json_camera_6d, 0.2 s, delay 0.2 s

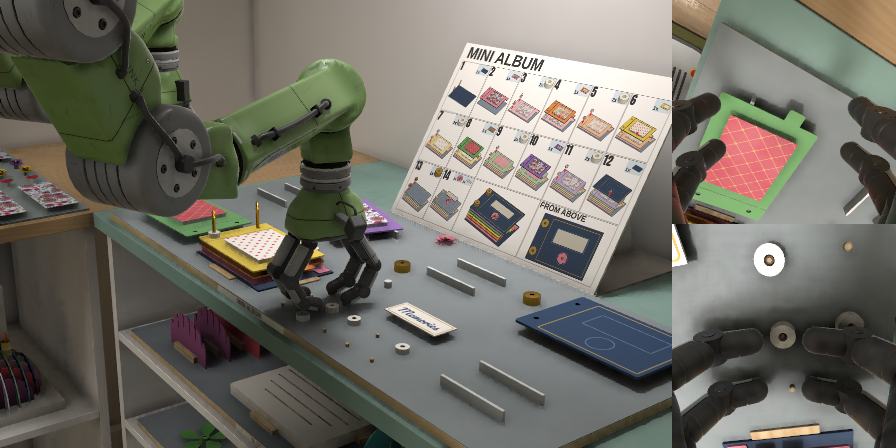R -13 97 1155, -1 95 32, -89 14 -44, 23, tips 18 -20 131, 18 19 131, -18 19 131, -18 -19 131. L -271 -97 1496, -1 95 32, 45 -28 85, 85, tips 18 51 147, 18 -51 147, -18 -51 147, -18 51 147. Base. Camera 1277, 1 -95 -32
{"right": {"position": [-0.013, 0.097, 1.155], "rotation": [0.462, 0.288, -0.839, -0.887, 0.143, -0.440], "gripper": 0.023, "thumb": [0.018, -0.020, 0.131], "index": [0.018, 0.019, 0.131], "middle": [-0.018, 0.019, 0.131], "ring": [-0.018, -0.019, 0.131]}, "left": {"position": [-0.271, -0.097, 1.496], "rotation": [-0.891, -0.153, 0.427, 0.454, -0.282, 0.845], "gripper": 0.085, "thumb": [0.018, 0.051, 0.147], "index": [0.018, -0.051, 0.147], "middle": [-0.018, -0.051, 0.147], "ring": [-0.018, 0.051, 0.147]}, "base": [0.000, 0.000, 0.000]}

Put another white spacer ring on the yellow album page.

{"right": {"position": [-0.013, 0.097, 1.155], "rotation": [0.462, 0.288, -0.839, -0.887, 0.143, -0.440], "gripper": 0.008, "thumb": [0.018, -0.012, 0.131], "index": [0.018, 0.011, 0.130], "middle": [-0.018, 0.011, 0.131], "ring": [-0.018, -0.011, 0.131]}, "left": {"position": [-0.271, -0.097, 1.496], "rotation": [-0.891, -0.153, 0.427, 0.454, -0.282, 0.846], "gripper": 0.086, "thumb": [0.018, 0.051, 0.147], "index": [0.018, -0.052, 0.146], "middle": [-0.018, -0.052, 0.147], "ring": [-0.018, 0.052, 0.147]}, "base": [0.000, 0.000, 0.000]}
